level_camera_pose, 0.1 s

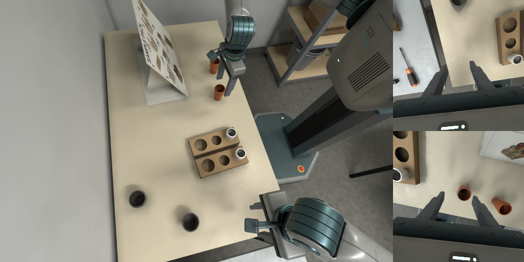R 151 656 488, 0 100 0, -31 0 95, 76. L 214 602 -16, 0 100 0, -19 0 98, 61. Camera 779, 6 92 39, 100 -6 0
R538664372500600500469500595076 L554650246500600500481500598061

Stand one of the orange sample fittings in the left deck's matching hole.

R537663377500600500469500595076
